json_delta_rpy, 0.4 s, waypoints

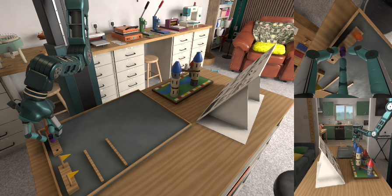R 311 -412 52, 0 1 -100, 14 99 1, 27, tips 0 -22 152, 19 11 152, -18 11 152. Base. Camera 829 -546 470, -47 68 -56, 83 56 -2

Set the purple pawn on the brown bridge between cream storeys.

{"arm": {"position": {"x": 0.1, "y": -0.2, "z": -0.3}, "rotation": {"roll": -0.2, "pitch": -0.1, "yaw": 0.0}, "grip": 0.12, "thumb": {"thumb_x": 0.0, "thumb_y": 4.0, "thumb_z": 0.0}, "index": {"index_x": -4.0, "index_y": -2.0, "index_z": 0.0}, "middle": {"middle_x": 4.0, "middle_y": -2.0, "middle_z": 0.0}}}
